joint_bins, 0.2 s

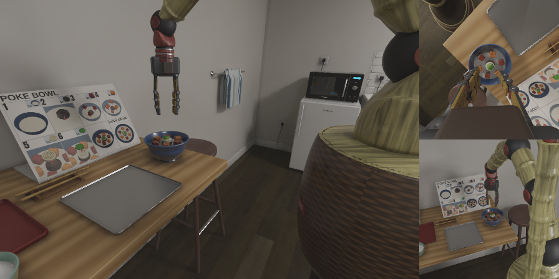R joints 23 28 22 77 1 52 -142, 647 -252 1067, 1 1 -100, 87 49 1, 48. Torso joints 330. Base. Camera 391 498 1242, 12 -93 -35, -99 -13 2

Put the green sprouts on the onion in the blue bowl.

128 118 128 135 128 130 128 135 128 128 128 128
